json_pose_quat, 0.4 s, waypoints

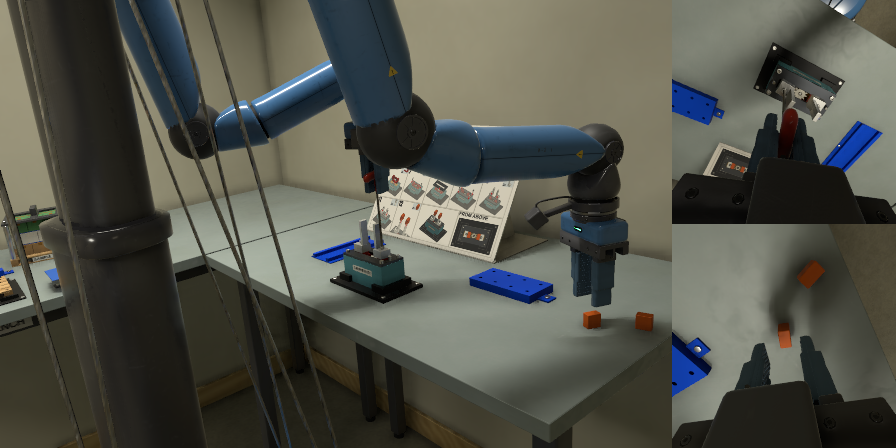R 435 -394 858, 0 0 -100, -54 -84 0, 34. L 395 -11 1009, 0 -1 -100, -10 99 -1, 16. Base. Camera -410 -699 1238, 68 68 -27, 68 -72 -10
{"right": {"position": [0.435, -0.394, 0.858], "rotation": [0.001, -0.959, 0.284, -0.001], "gripper": 0.034}, "left": {"position": [0.395, -0.011, 1.009], "rotation": [0.001, 0.051, -0.999, 0.003], "gripper": 0.016}, "base": [0.000, 0.000, 0.000]}

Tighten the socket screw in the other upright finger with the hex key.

{"left": {"position": [0.394, -0.011, 1.009], "rotation": [-0.002, -0.184, -0.983, 0.002], "gripper": 0.009}}
